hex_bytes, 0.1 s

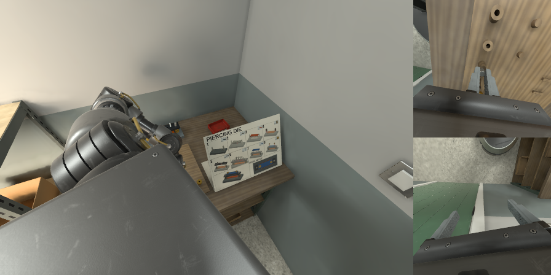R 574 364 -60, 0 100 0, -62 0 78, 110. L -130 734 340, -1 100 0, -40 0 92, 11. Base. Head 52 48. Camera 802, 0 74 67, 100 0 0

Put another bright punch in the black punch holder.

800800800800800800000801802787800800800FF1800800800800800
